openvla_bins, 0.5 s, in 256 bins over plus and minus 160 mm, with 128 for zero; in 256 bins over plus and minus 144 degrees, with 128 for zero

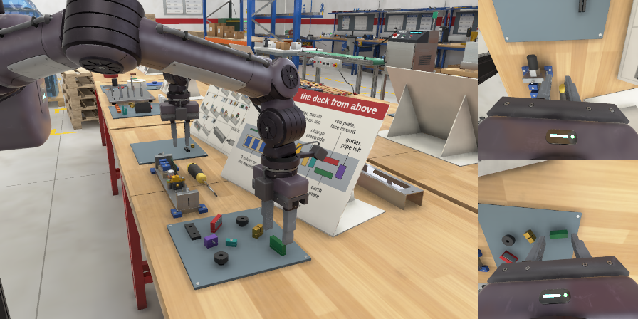R 74 136 736, 0 94 34, 53 29 -80, 52. L -178 -54 1172, 0 94 33, 97 -9 24, 25. Base. Camera 1329, 0 -94 -34

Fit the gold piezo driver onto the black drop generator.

128 128 128 128 128 128 121 135 103 225 128 133 129 59 128 128 128
